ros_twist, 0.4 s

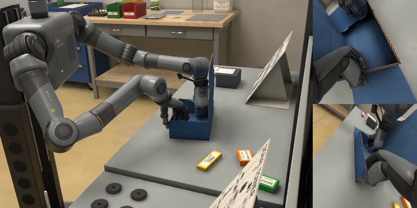R 521 -41 859, 0 1 -100, 59 81 1, 39, tips 20 28 124, 26 79 126, 6 89 124, -17 96 121. L 629 149 803, -2 34 -94, -16 93 34, 0, tips 14 -30 109, 24 -44 103, 6 -45 63, -14 -43 56. Base. Camera 616 -1233 1477, -12 91 -41, 99 10 -5

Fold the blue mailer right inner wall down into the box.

right_twist: {linear: {x: 0.104, y: -0.057, z: 0.001}, angular: {x: -0.01, y: -0.01, z: 0.86}}
right_gripper: {position: 0.090}
right_thumb: {thumb_x: -0.002, thumb_y: -0.035, thumb_z: -0.001}
right_index: {index_x: 0.005, index_y: 0.039, index_z: 0.000}
right_middle: {middle_x: 0.000, middle_y: 0.046, middle_z: -0.001}
right_ring: {ring_x: -0.003, ring_y: 0.026, ring_z: 0.000}
left_twist: {linear: {x: 0.001, y: -0.001, z: 0.000}, angular: {x: 0.00, y: 0.00, z: 0.00}}
left_gripper: {position: 0.000}
left_thumb: {thumb_x: 0.000, thumb_y: 0.000, thumb_z: 0.000}
left_index: {index_x: 0.000, index_y: 0.000, index_z: 0.000}
left_middle: {middle_x: 0.000, middle_y: 0.000, middle_z: 0.000}
left_ring: {ring_x: 0.000, ring_y: 0.000, ring_z: 0.000}
cmd_vel: {linear: {x: 0.000, y: 0.000}, angular: {z: 0.000}}
